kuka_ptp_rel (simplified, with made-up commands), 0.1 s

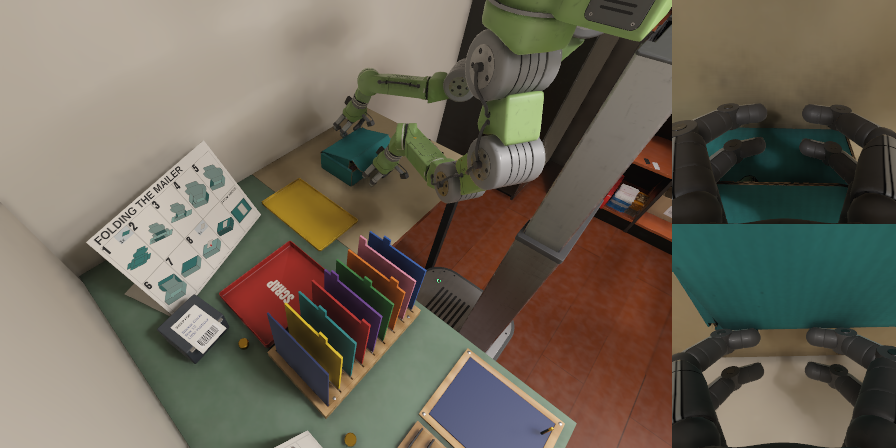R joints -16 28 21 33 13 -71 -53, 682 -53 858, 38 1 -92, -1 100 1, 38, tips 19 -27 131, 18 27 130, -18 28 130, -18 -28 130. L joints -31 -27 50 58 6 -72 -35, 458 33 803, 41 0 -91, 0 100 0, 29, tips 19 23 131, 18 -23 130, -18 -25 132, -18 23 131. Torso joints 815. Base. Camera -127 839 1680, 46 -47 -76, -72 -70 0

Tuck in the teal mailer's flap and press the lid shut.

R: PTP_REL {A1 -0.01, A2 -0.08, A3 0.07, A4 0.06, A5 0.01, A6 -0.05, A7 0.02}
R: GRIP(44.4)
L: PTP_REL {A1 0.27, A2 -0.07, A3 0.61, A4 0.22, A5 0.62, A6 -0.92, A7 -0.39}
L: GRIP(29.4)
L: SET_middle({middle_x 0.0, middle_y 0.7, middle_z -1.0})
